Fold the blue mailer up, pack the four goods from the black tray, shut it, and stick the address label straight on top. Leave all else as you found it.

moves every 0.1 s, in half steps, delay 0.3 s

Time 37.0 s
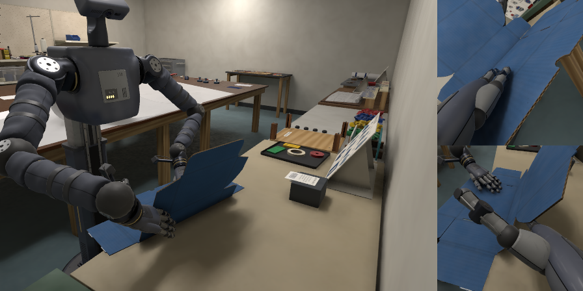C520 R452620406458586529575515564096t623536535i526644597m504654602r483643601l460623586e386567407 L472648498512594468472534590030t555396575i527356596m506346602r482356598l460377585e477583609

R465502458t500492496e481486488 Lr506506506
R460500457e477484486 Lm488523518
R453494454t500496498 Lm487523518r506505505
R455492457
R462492464
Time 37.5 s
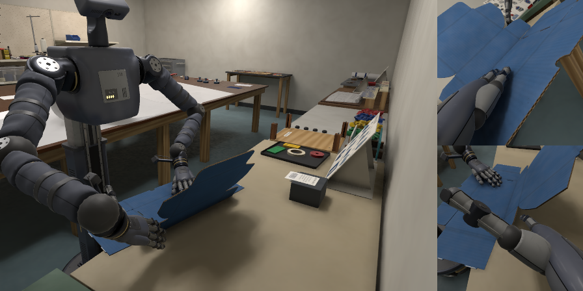C520 R445620398458586529575515564096t624521528i526644597m504654602r483643601l460623586e384565405 L472648498512594468472534590030t555396575i527356596m506346602r483356598l460377585e477583609

R477494477 Lr504505505
R491498489 Lm487523518
Li500503503
Lr503505505
Rl500501499
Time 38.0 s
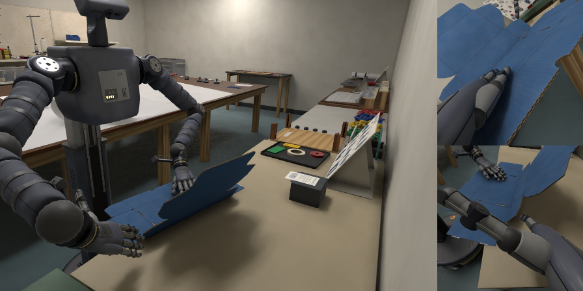C520 R434618388458586529575515564096t624517526i526644597m504654602r483643600l460623586e378562403 L472648498512594468472534590030t555396575i526356596m505346602r484356598l460377585e477583609

Lm487523518
Lr503505505
R508504498 Lm486523518r502505505
Li501503504
R506504499
Lr502505506
hold
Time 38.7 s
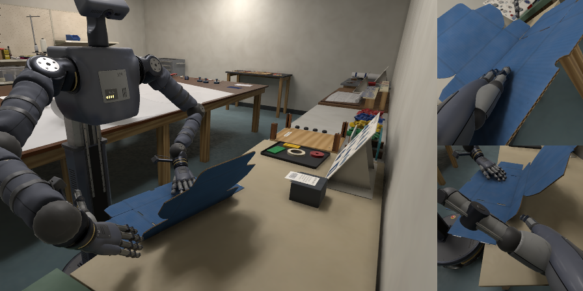C520 R434618388458586529575515564096t624517526i526644597m504654602r483643600l460624585e378562403 L472648498512594468472534590030t555396575i526356596m505346602r483356598l460377585e477583609

Rt500509506r500503497l500499500 Li501503503r502504505
Rt489541526r500504495
Rt466565540r500503497
Rt435572539 Li502503504m487523519r502504504
Rt443548523r500498501 Lr502503504
hold
